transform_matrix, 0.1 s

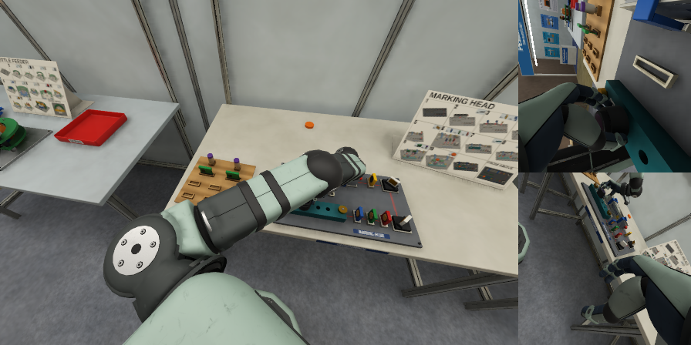R 322 -485 182, 0 0 -100, 57 82 0, 51, tips 12 8 104, 20 71 105, 5 71 105, -8 34 56. L 473 142 66, -44 -24 -86, 51 -86 -2, 44, tips 12 -8 104, 21 -63 105, 4 -66 106, -8 -36 46. Base. Head 40 52. Camera 112 46 654, 47 40 -78, 64 -76 0
right matrix: -0.818 0.575 0.002 0.322 0.575 0.818 0.001 -0.485 -0.001 0.002 -1.000 0.182; gripper: 0.051; thumb: 0.012 0.008 0.104; index: 0.020 0.071 0.105; middle: 0.005 0.071 0.105; ring: -0.008 0.034 0.056
left matrix: 0.739 0.507 -0.444 0.473 0.445 -0.862 -0.244 0.142 -0.506 -0.017 -0.862 0.066; gripper: 0.044; thumb: 0.012 -0.008 0.104; index: 0.021 -0.063 0.105; middle: 0.004 -0.066 0.106; ring: -0.008 -0.036 0.046
base: 0.000 0.000 0.000
head: 0.700 0.901

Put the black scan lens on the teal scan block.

right matrix: -0.818 0.575 0.001 0.322 0.575 0.818 0.000 -0.485 -0.001 0.001 -1.000 0.182; thumb: 0.012 0.007 0.105
left matrix: 0.668 0.656 -0.350 0.472 0.596 -0.754 -0.276 0.142 -0.445 -0.024 -0.895 0.067; gripper: 0.052; thumb: 0.012 -0.004 0.104; index: 0.021 -0.069 0.105; middle: 0.004 -0.071 0.106; ring: -0.008 -0.035 0.048
